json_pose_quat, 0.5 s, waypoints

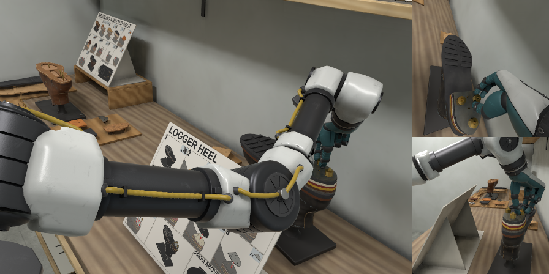R 513 -634 238, 0 0 -100, 100 -5 0, 15, tips 17 32 124, 24 61 125, 7 61 124, -10 42 56, -22 41 51. Base. Camera -267 -396 658, 90 4 -44, 7 -100 4
{"arm": {"position": [0.513, -0.634, 0.238], "rotation": [0.003, -0.726, -0.688, 0.000], "gripper": 0.015, "thumb": [0.017, 0.032, 0.124], "index": [0.024, 0.061, 0.125], "middle": [0.007, 0.061, 0.124], "ring": [-0.010, 0.042, 0.056], "little": [-0.022, 0.041, 0.051]}, "base": [0.000, 0.000, 0.000]}

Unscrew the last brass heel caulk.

{"arm": {"position": [0.514, -0.632, 0.237], "rotation": [0.003, -0.953, -0.302, 0.000], "gripper": 0.021, "thumb": [0.015, 0.029, 0.124], "index": [0.024, 0.064, 0.125], "middle": [0.007, 0.064, 0.125], "ring": [-0.010, 0.040, 0.061], "little": [-0.021, 0.039, 0.055]}}
